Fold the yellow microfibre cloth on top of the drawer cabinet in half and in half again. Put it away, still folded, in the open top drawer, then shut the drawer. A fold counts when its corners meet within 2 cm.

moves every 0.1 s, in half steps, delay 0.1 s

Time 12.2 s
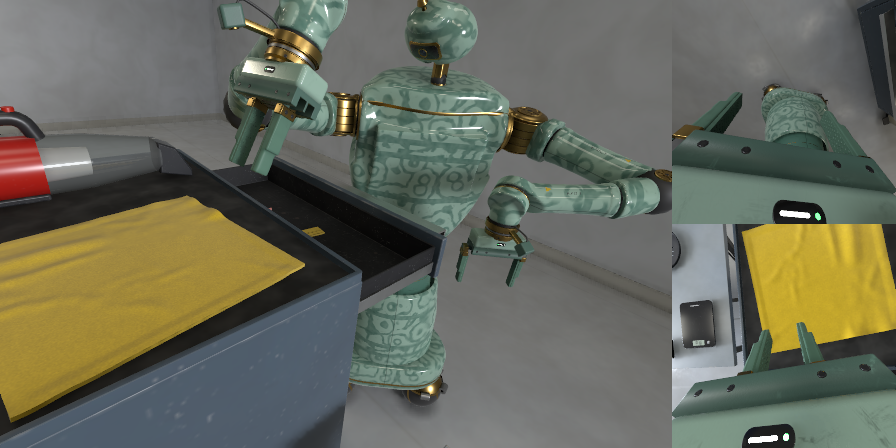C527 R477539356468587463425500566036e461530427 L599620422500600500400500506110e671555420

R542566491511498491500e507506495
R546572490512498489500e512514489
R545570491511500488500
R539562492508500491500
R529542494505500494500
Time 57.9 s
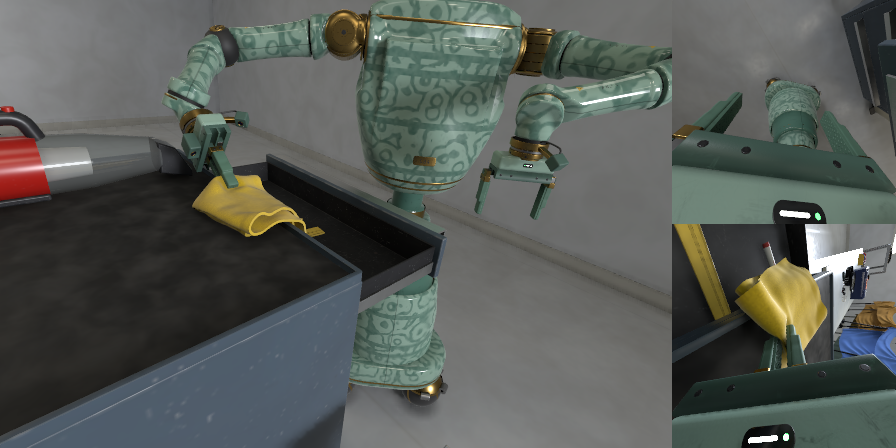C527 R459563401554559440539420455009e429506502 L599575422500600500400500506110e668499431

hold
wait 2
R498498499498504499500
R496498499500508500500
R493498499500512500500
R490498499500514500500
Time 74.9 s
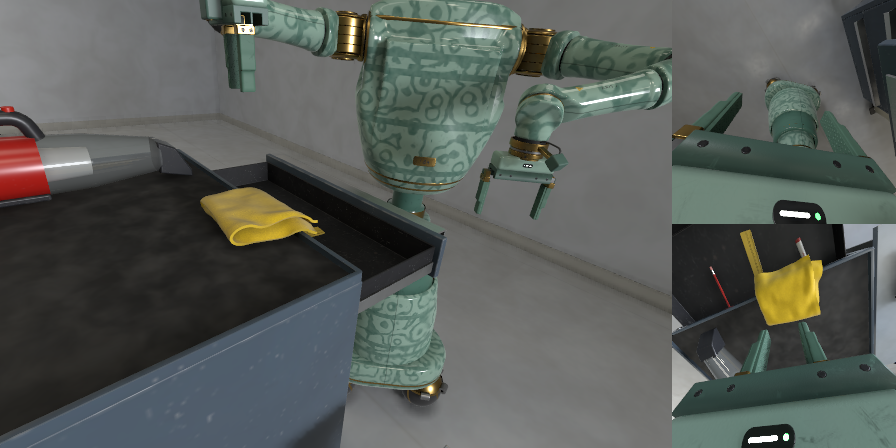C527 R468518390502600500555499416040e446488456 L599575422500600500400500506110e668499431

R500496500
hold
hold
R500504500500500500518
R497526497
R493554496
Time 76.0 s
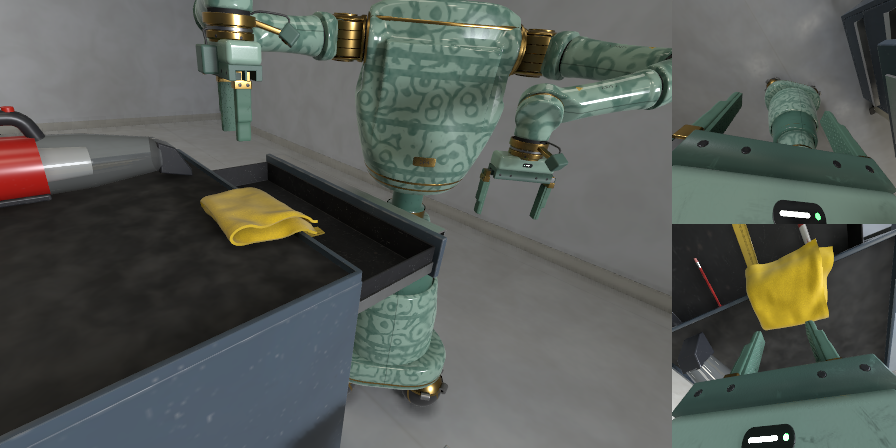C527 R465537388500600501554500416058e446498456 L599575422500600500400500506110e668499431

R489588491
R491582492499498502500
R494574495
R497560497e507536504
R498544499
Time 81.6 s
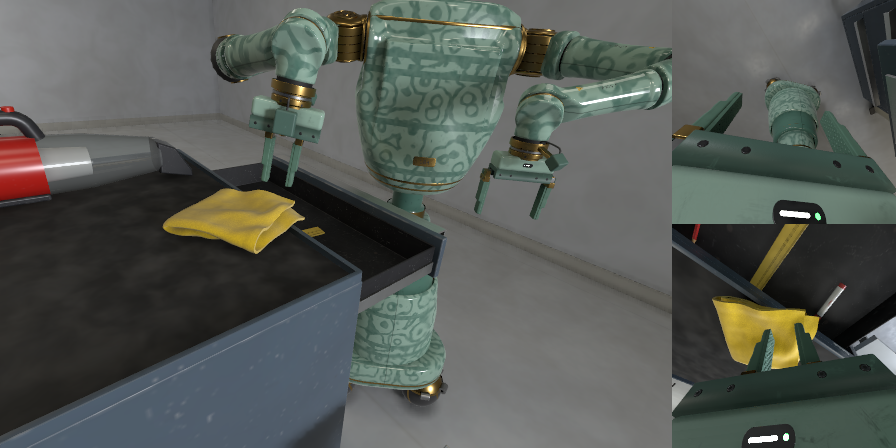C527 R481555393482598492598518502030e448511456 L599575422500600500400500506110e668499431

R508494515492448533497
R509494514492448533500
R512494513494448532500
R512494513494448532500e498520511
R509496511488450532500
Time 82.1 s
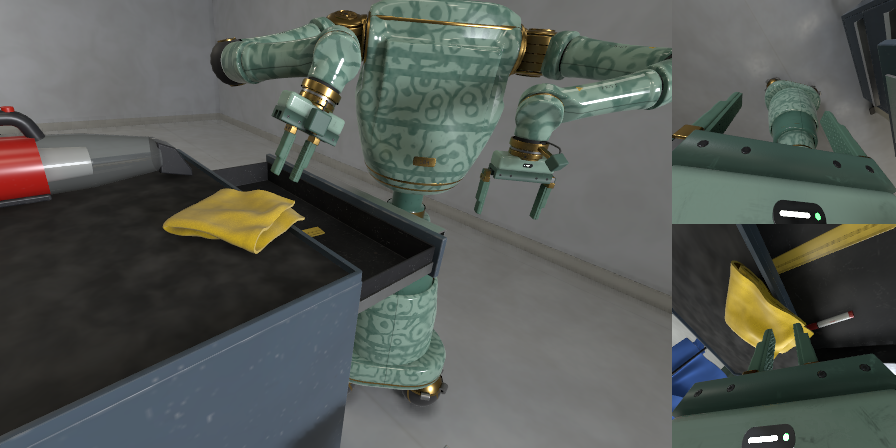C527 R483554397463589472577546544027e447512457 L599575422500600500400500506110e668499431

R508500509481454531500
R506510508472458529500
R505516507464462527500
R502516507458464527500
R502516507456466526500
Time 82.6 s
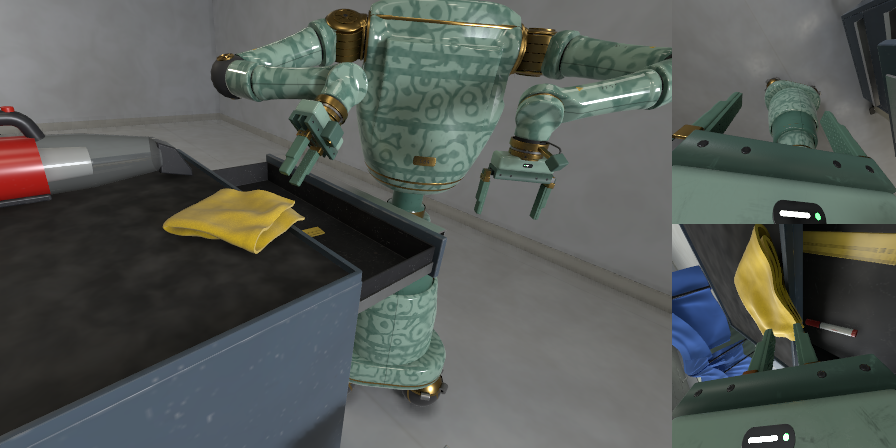C527 R485555399459570441544572554027e444520466 L599575422500600500400500506110e668499431

R503516508454464526500
R505514510455466524500e476498546
R505512510462470522500
R505510507470476516500
R505506504484486510500
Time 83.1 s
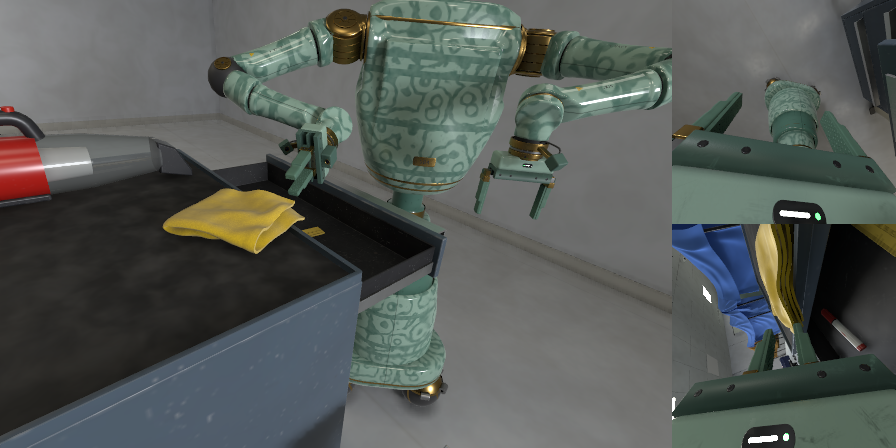C527 R486559401470532410512595530027e438522478 L599575422500600500400500506110e668499431

R502500501495494503500
hold
hold
R499504492
R499510483
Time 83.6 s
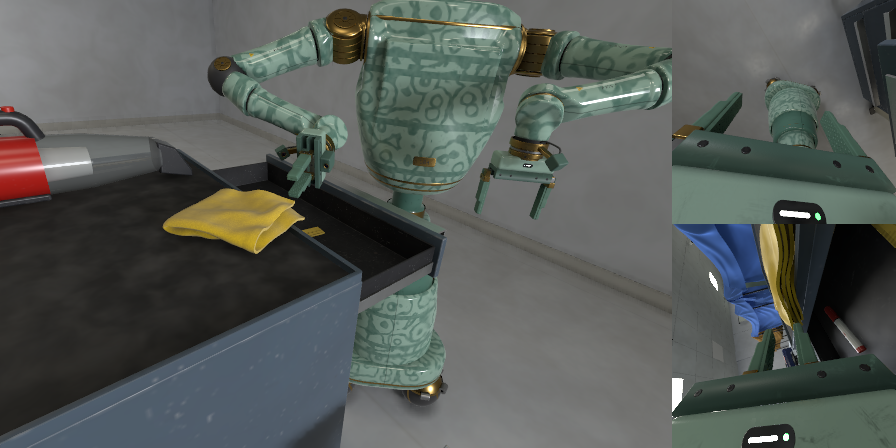C527 R487560401475524406506597523027e437522480 L599575422500600500400500506110e668499431

R497510479
R497506479
R497504482
R496502483
R496502483
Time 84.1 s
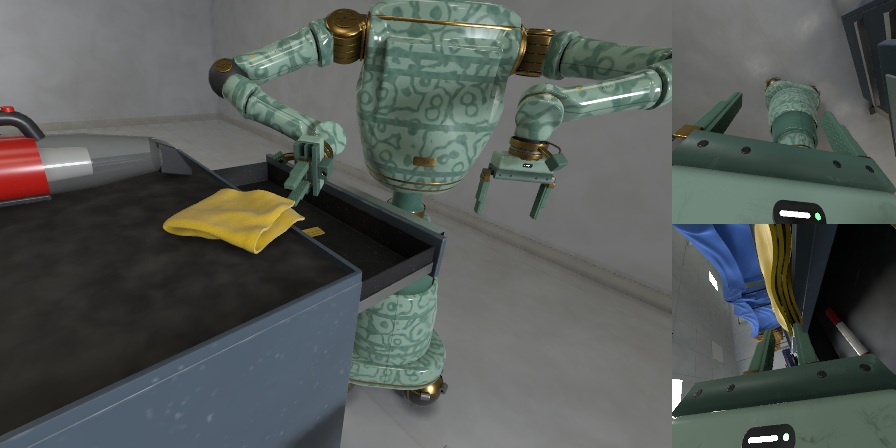C527 R486562396475524406506597523027e438523478 L599575422500600500400500506110e668499431

R496502486
hold
R498500499
hold
hold
R500498500500500500493
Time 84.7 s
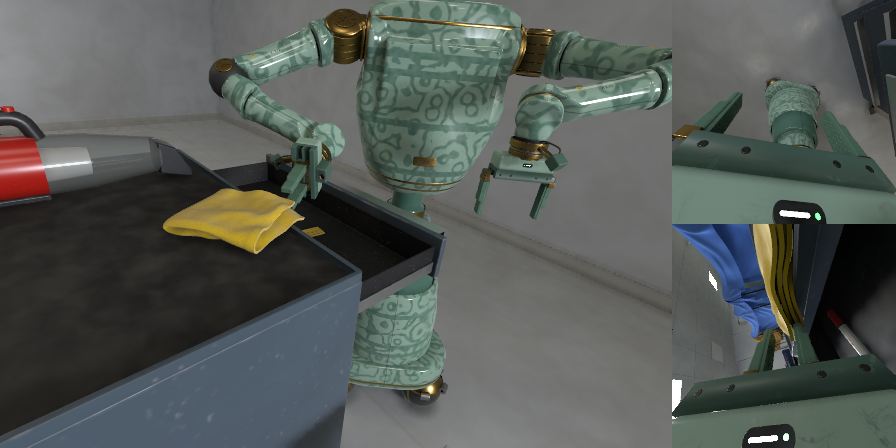C527 R485563393475524406506597523027e439523477 L599575422500600500400500506110e668499431

hold
R502498501500500500493
hold
R500500500500500500496
hold
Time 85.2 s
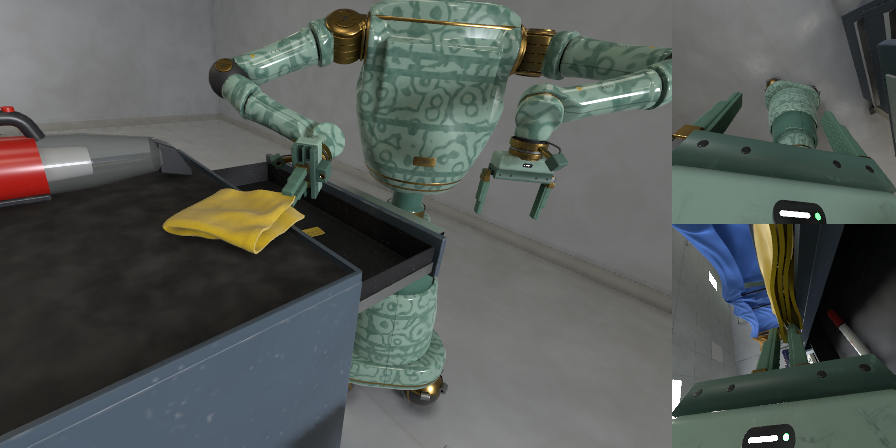C527 R485563393475524406506597524012e439523477 L599575422500600500400500506110e668499431

R499500502500500500497
hold
R502498501
R504494498
R507488495500500500497
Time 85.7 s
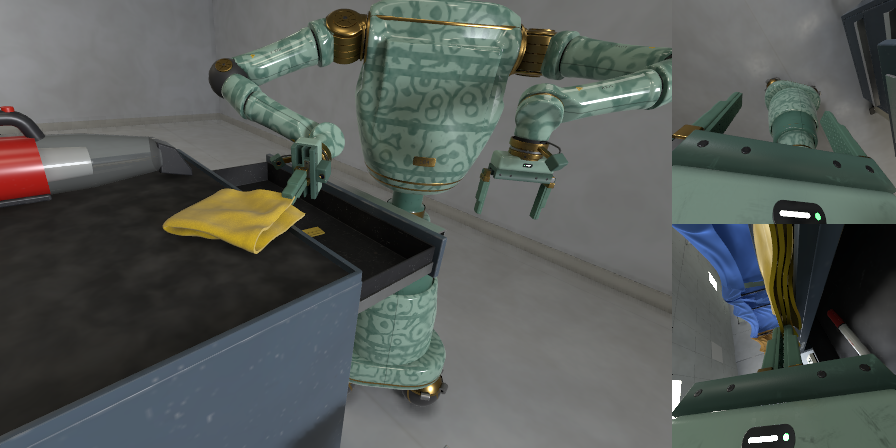C527 R485563393475524406506597524003e439523477 L599575422500600500400500506110e668499431

R508484494
R509484492
R512490492500500500504
R514494491
R512496492
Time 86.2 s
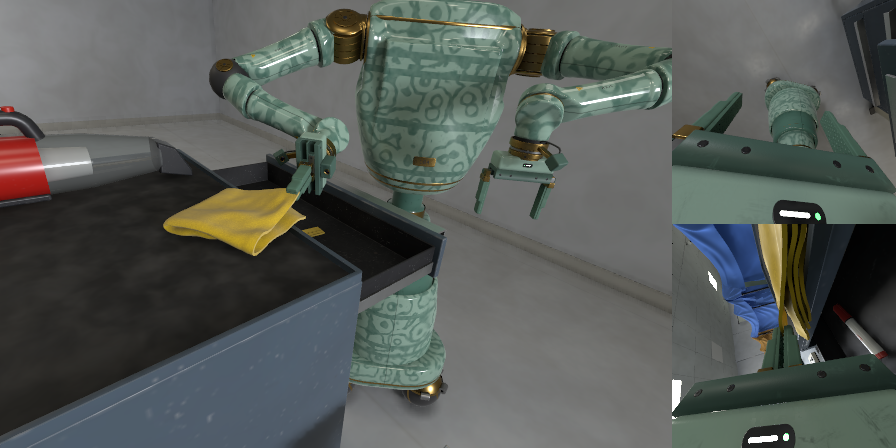C527 R488560391475525406506597524003e440523475 L599575422500600500400500506110e668499431

R509496492
hold
R503500500
hold
hold
R503504500
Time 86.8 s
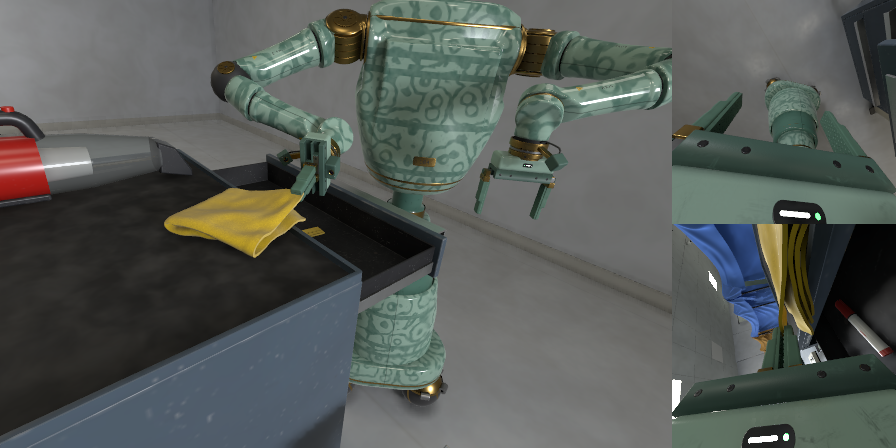C527 R489559390475524406506597524003e441524473 L599575422500600500400500506110e668499431

R506510500
R506512500
R506510500e507502492
R503506500
hold
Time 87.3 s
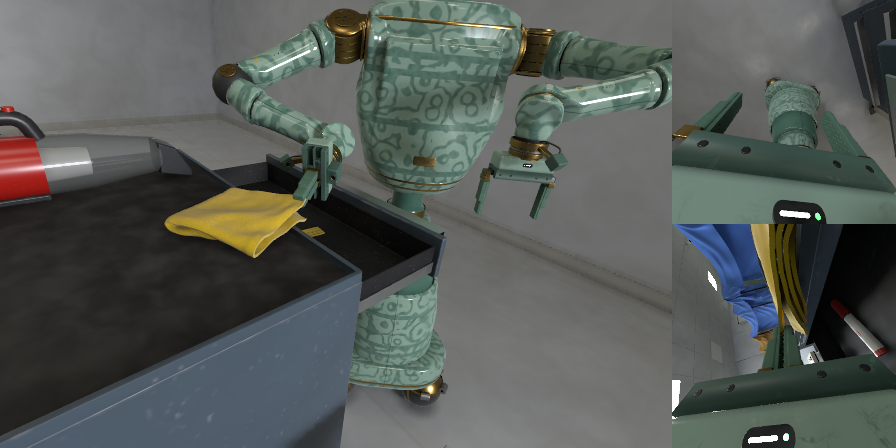C527 R491562390475524406506597524003e442526472 L599575422500600500400500506110e668499431

hold
hold
R502500501500500500527
hold
hold
hold
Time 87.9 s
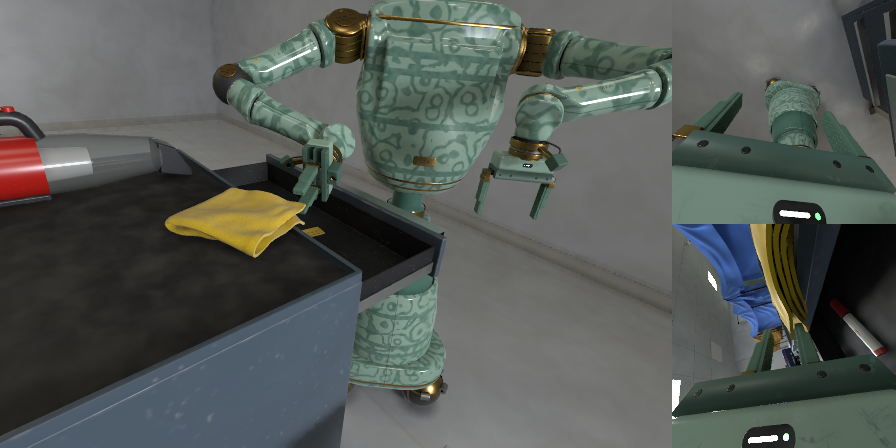C527 R491562390475524406506597524030e442525472 L599575422500600500400500506110e668499431

R502498504
R508496509
R512494516
R514494523
R510498525
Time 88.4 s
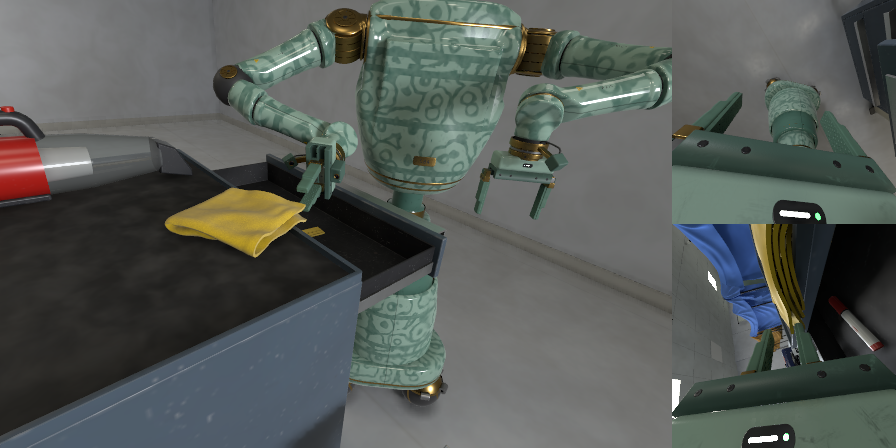C527 R492562391475525406506597524030e443526472 L599575422500600500400500506110e668499431

R506504527
R500512521
R497520516
R495518509
hold
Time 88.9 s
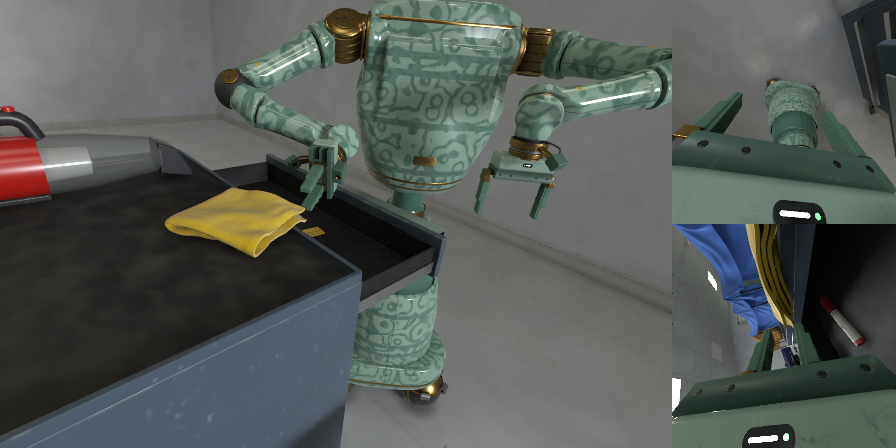C527 R493564397475524406506597524030e442528475 L599575422500600500400500506110e668499431

R499502502
hold
hold
R497480503512512495528
R493462505525524490500
R487452502533536481500e519504469
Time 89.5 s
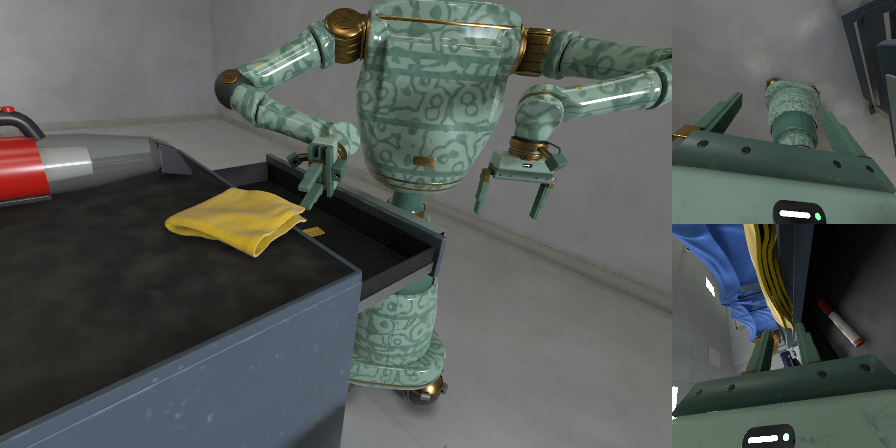C527 R492562398471530409510595529047e443528475 L599575422500600500400500506110e668499431

R480454499535546475500e531512458
R473466492533550471500
R466478484529554467500
R462486480525558466500
R462488480524560463500e529488451
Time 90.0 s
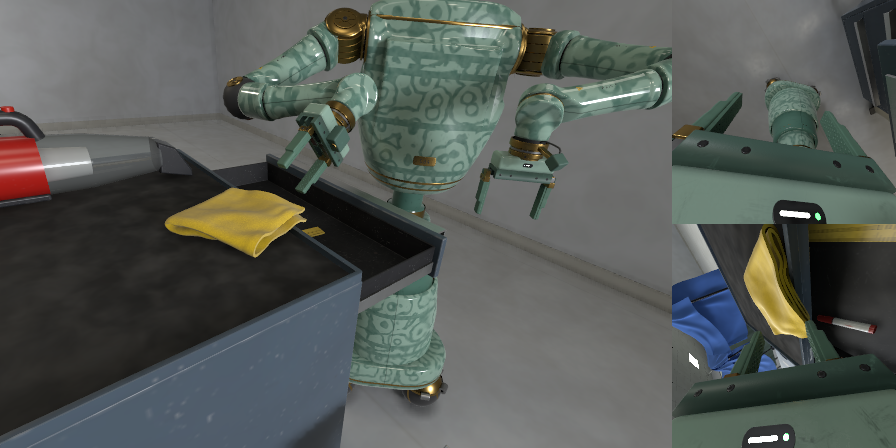C527 R486554396452560436543580542058e450532466 L599575422500600500400500506110e668499431

R465490480522558463500e505438446
R465488480522558463500e491408450
R466488481522558463500e490402457
R470488482522556463500e496412468
R466494478517554459500e499442480
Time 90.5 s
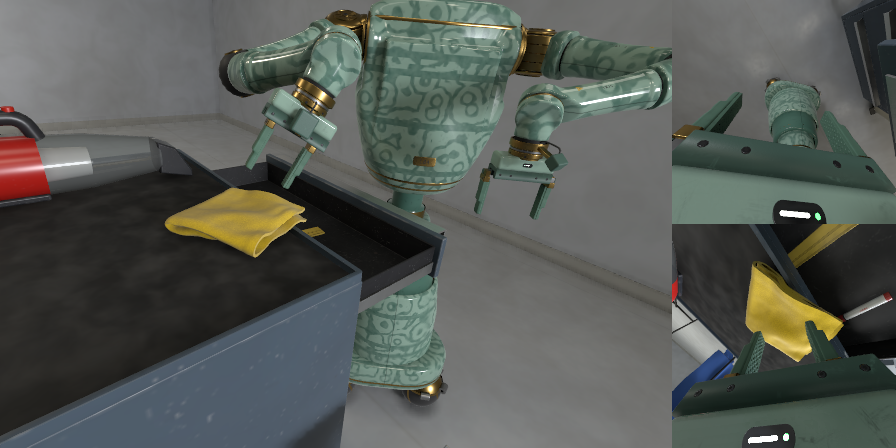C527 R476552390455588483586548518058e452517453 L599575422500600500400500506110e668499431

R459504474510554458500
R451522471501552456500
R447530467494550455500
R453532472492542461500
R462526477492534469500
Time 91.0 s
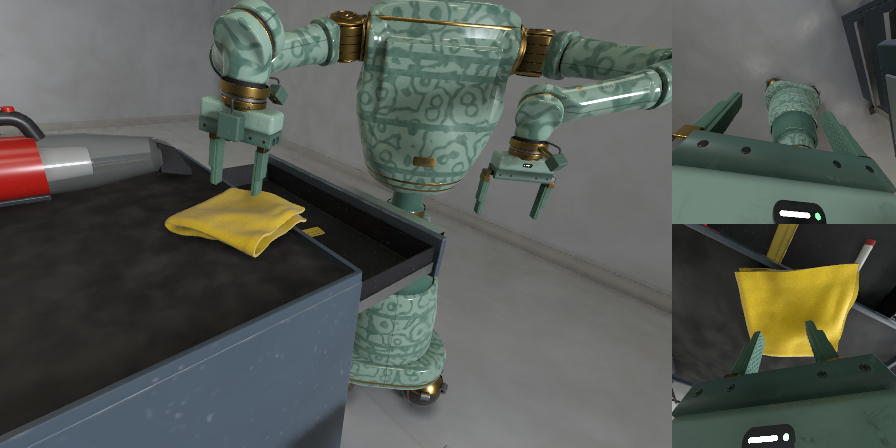C527 R464556382489599502596511474058e452511451 L599575422500600500400500506110e668499431

R478514486495518485500
R493506496
R499502502499500502500
hold
R499502502
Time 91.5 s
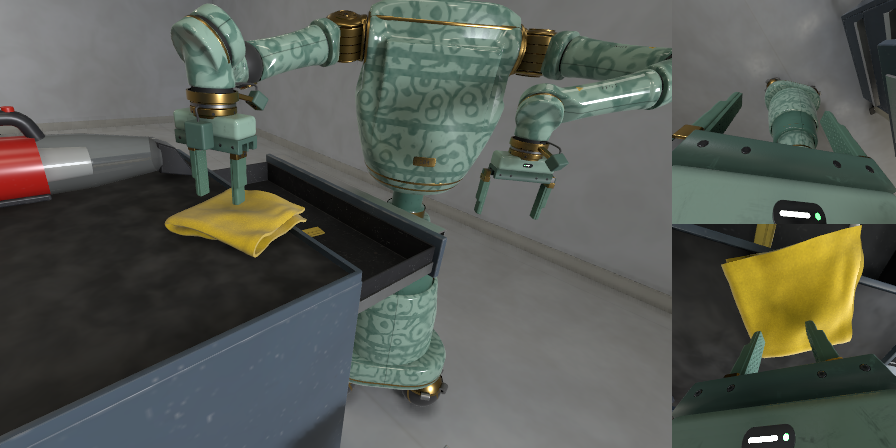C527 R460559380500600500593500463058e452513452 L599575422500600500400500506110e668499431

R500516500
R502530501
R502534501
R500532500
R500524500
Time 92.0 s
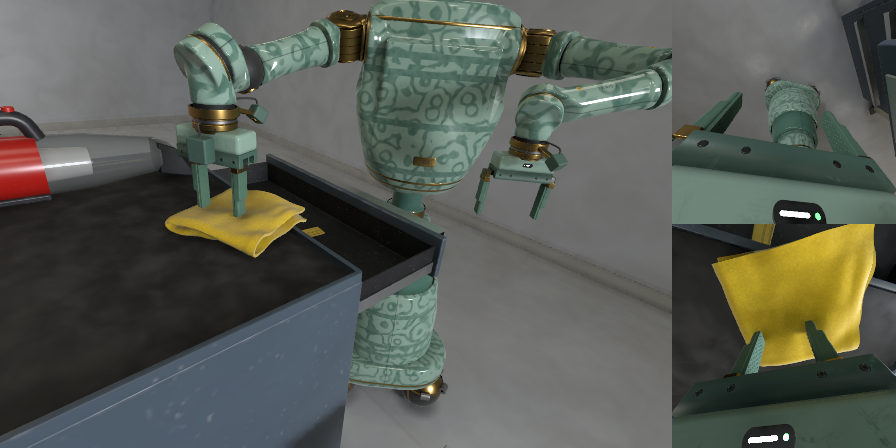C527 R460564380500600500593500463058e453515452 L599575422500600500400500506110e668499431

R499516502
R499510502
hold
hold
hold
R497504503500494500500
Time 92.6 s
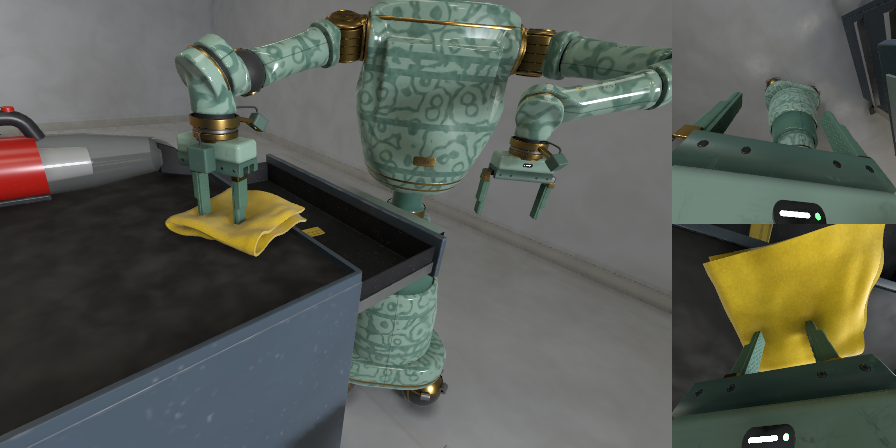C527 R460567380500600499593500463058e453517452 L599575422500600500400500506110e668499431

R498504506500486500500
R495506509502480501500
R494506510502476501500
R494504510502472501500
R495504512502472501500
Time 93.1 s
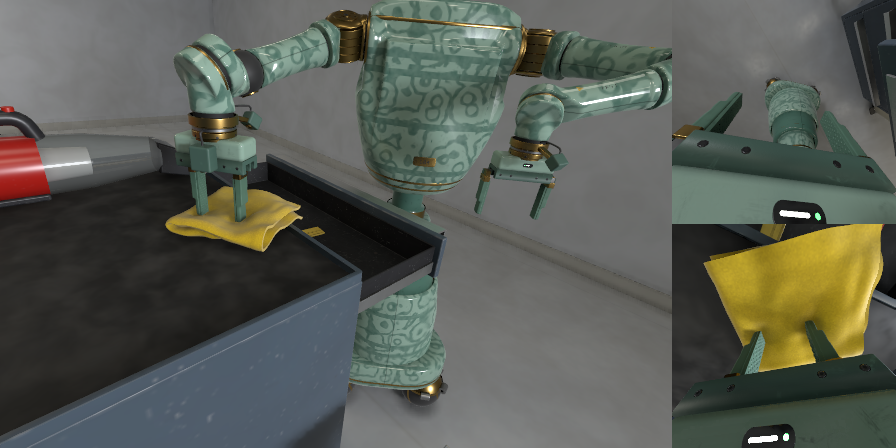C527 R460567381501600499597499477058e452517453 L599575422500600500400500506110e668499431

R495506512502472501500
R495506514502472501500
R495504514502472501500
R495504514502472501500
R498506514502472501500
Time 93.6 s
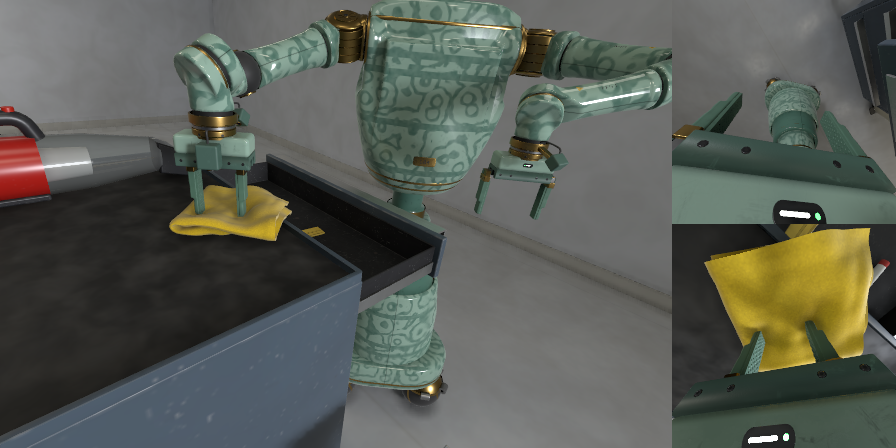C527 R459567384501600499600499502058e450518456 L599575422500600500400500506110e668499431

R498506514502474501500
R498504514502478501500
R498504511502482501500
R499506507502488501500
hold
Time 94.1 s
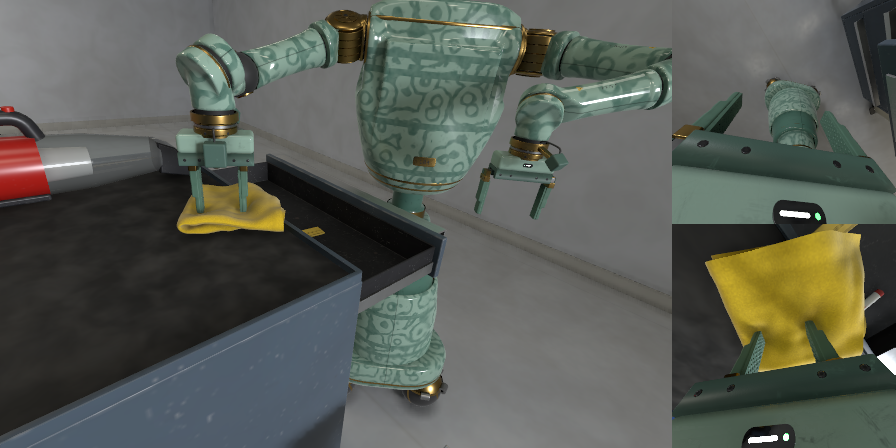C527 R458567386501600500598499522058e448519458 L599575422500600500400500506110e668499431

hold
hold
R503504503500496503500
R507504501500490503500
R511506499500486500500
R515506498500484500500
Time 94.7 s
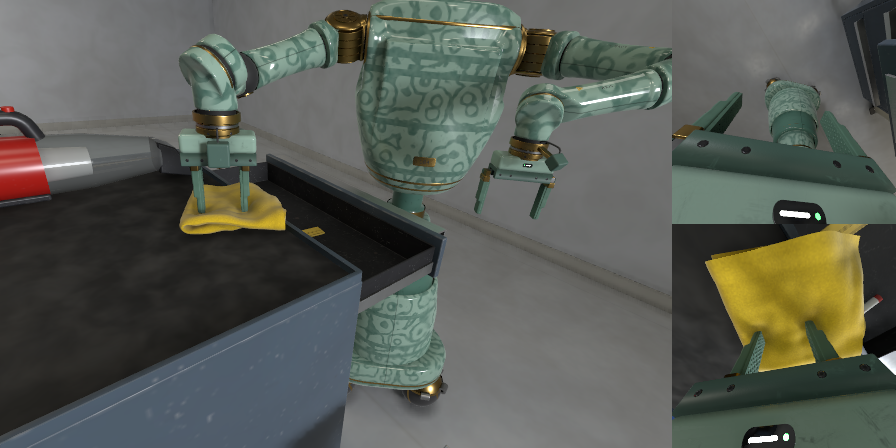C527 R459567386500600500597500525058e448519458 L599575422500600500400500506110e668499431

R517504496500484500500
R515504498502488501500
hold
R504504501500498500500
R502504501500498500500
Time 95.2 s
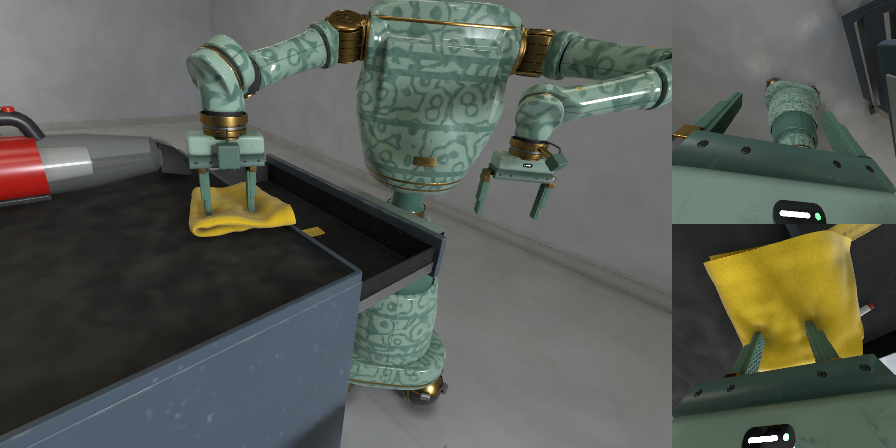C527 R462567386500600500594500535057e450519457 L599575422500600500400500506110e668499431

hold
R502502501500500500493
R502488501500498500500
R500470503500496503493
R505454504498494506500
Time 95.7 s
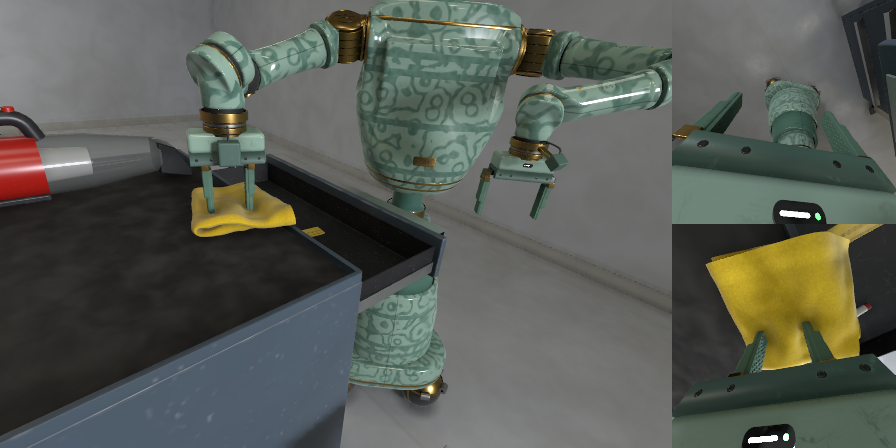C527 R462566386500600500593500537043e449519457 L599575422500600500400500506110e668499431

R509448508495490509493
R521454518487484521500
R534466527480480533497
R545476534474476541500
R549480538472472547500
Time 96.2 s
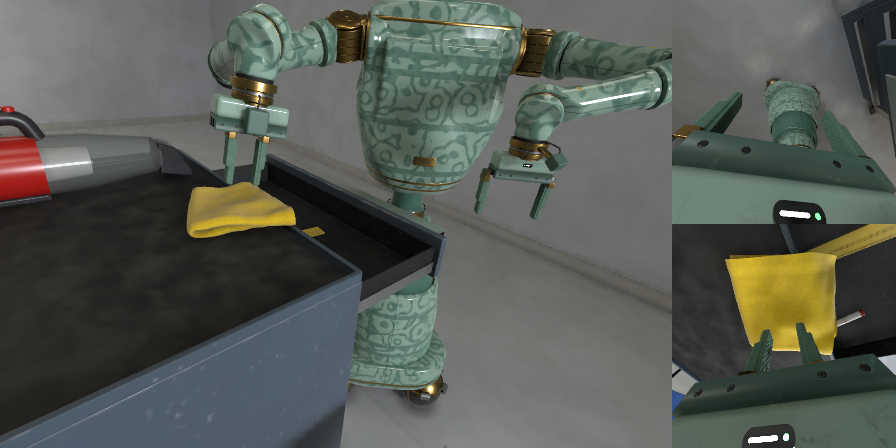C527 R466555389486598490587517546034e445515460 L599575422500600500400500506110e668499431

R552486540471472549500
R552492540468474549500
R548506542465478546500e511530502
R547520544461480545500
R544530544460484542500
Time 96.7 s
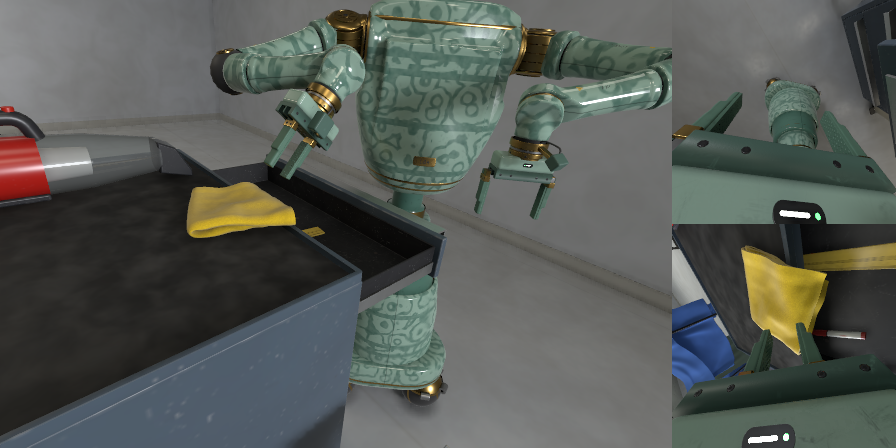C527 R479552399453576456557564551034e444518463 L599575422500600500400500506110e668499431

R541534541463486539500
R530538529468490533500
R520540520472494526500
R509538514477498520500e521548516
R503530508485500514500e515538516
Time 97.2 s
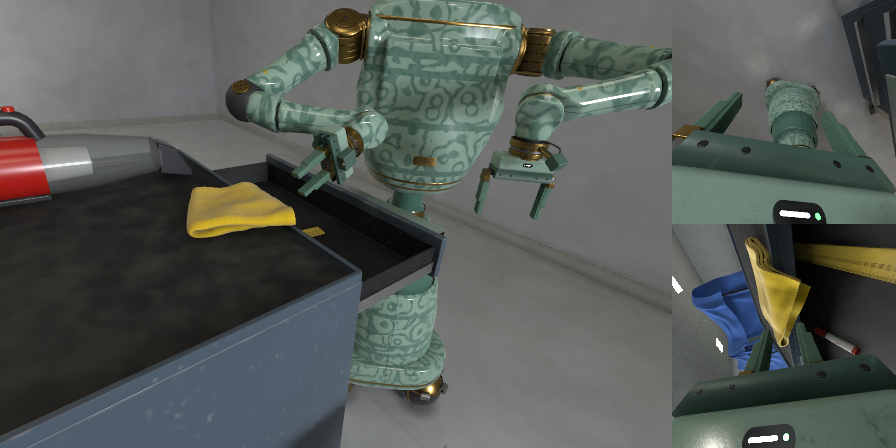C527 R489562409440538430525593528034e451533465 L599575422500600500400500506110e668499431

R502518504493500508500e509520511
R502506501497500503500
hold
hold
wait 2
R497498500
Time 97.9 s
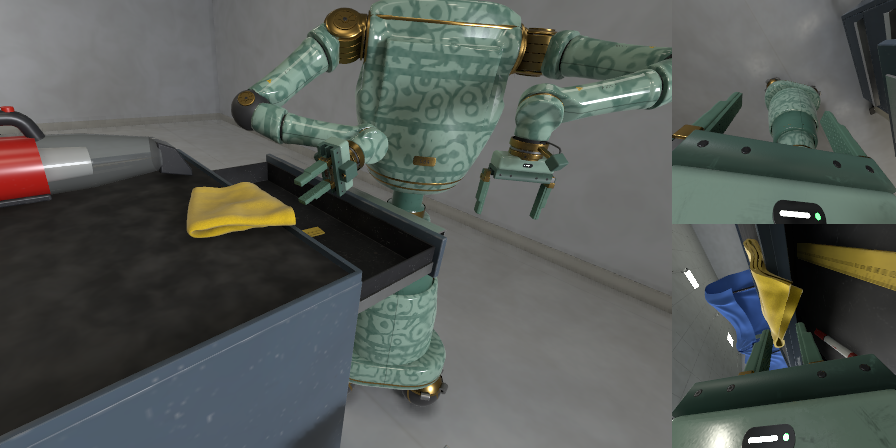C527 R489566409438531428520595523034e454538467 L599575422500600500400500506110e668499431

hold
hold
hold
R497502482501500498512
R495504464e501480477
R494504452503500497500e502476473
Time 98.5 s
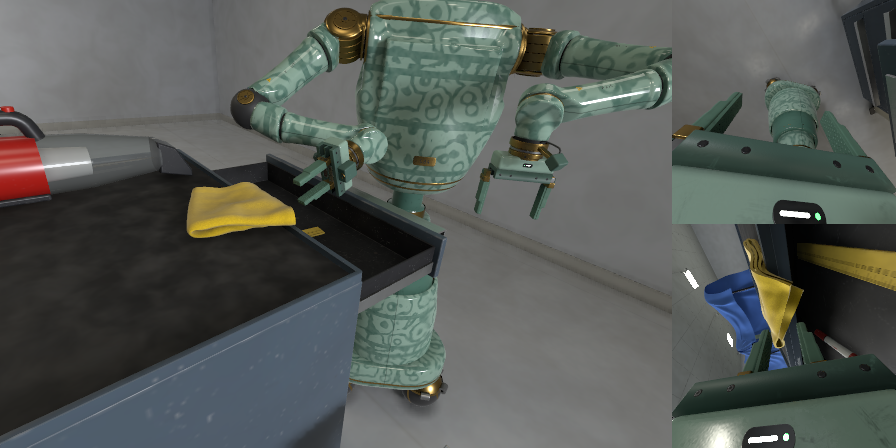C527 R489566408438531428521595524046e453537466 L599575422500600500400500506110e668499431

R494504452
R491502458503500497500
R489504467
R485502474
R484500478
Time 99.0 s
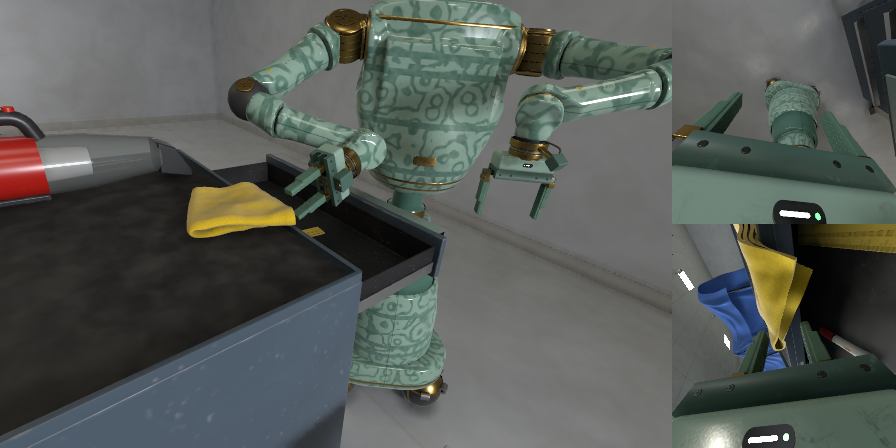C527 R487567396438534429522594525046e454531459 L599575422500600500400500506110e668499431

R482502481
R483502483
R485502484
R488498484
R491492489e495482493
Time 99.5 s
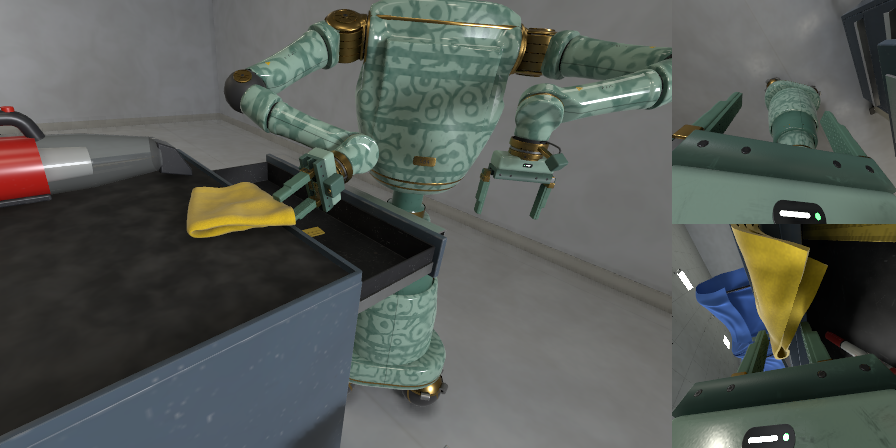C527 R483568391438534429522594525046e453527458 L599575422500600500400500506110e668499431

R495486496
R500484500
R500484500
hold
R499496502
